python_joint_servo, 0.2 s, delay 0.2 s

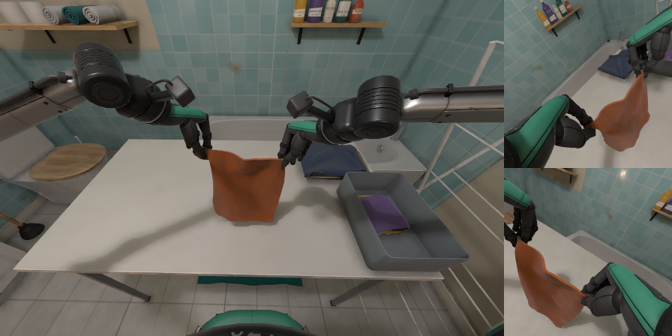R joints 129 58 -122 131 71 -47 79, 427 -79 286, -3 30 -95, 99 17 2, 0, tips 14 41 124, 22 51 126, 4 48 126, -12 47 122, -27 49 110. L joints 79 61 -63 127 74 -74 46, 431 113 309, -6 -13 -99, -93 37 1, 0, tips 16 -41 124, 22 -52 126, 8 -51 125, -12 -47 122, -28 -49 110. Torso joints 315. Base. Head 0 41. Camera 109 0 574, 71 0 -70, 0 -100 0
right.servo_j([2.253, 1.004, -2.122, 2.292, 1.244, -0.824, 1.378])
right.gripper.move(0.000)
right.move_thumb(0.014, 0.041, 0.124)
right.move_index(0.022, 0.051, 0.126)
right.move_middle(0.004, 0.048, 0.126)
right.move_ring(-0.012, 0.047, 0.122)
right.move_little(-0.027, 0.049, 0.110)
left.servo_j([1.381, 1.061, -1.095, 2.212, 1.286, -1.293, 0.796])
left.gripper.move(0.000)
left.move_thumb(0.016, -0.041, 0.124)
left.move_index(0.022, -0.052, 0.126)
left.move_middle(0.008, -0.051, 0.125)
left.move_ring(-0.012, -0.047, 0.122)
left.move_little(-0.028, -0.049, 0.110)
torso.move(0.315)
base.move(0.000, 0.000, 0.000)
head.move(-0.001, 0.721)

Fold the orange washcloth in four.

right.servo_j([2.296, 0.955, -2.104, 2.275, 1.327, -0.895, 1.231])
right.move_thumb(0.022, 0.083, 0.098)
right.move_index(0.019, 0.025, 0.112)
right.move_middle(0.006, 0.034, 0.118)
left.servo_j([1.375, 1.053, -1.119, 2.272, 1.168, -1.360, 1.003])
left.move_thumb(0.021, -0.084, 0.098)
left.move_index(0.018, -0.025, 0.112)
left.move_middle(0.005, -0.039, 0.118)
left.move_little(-0.028, -0.049, 0.109)
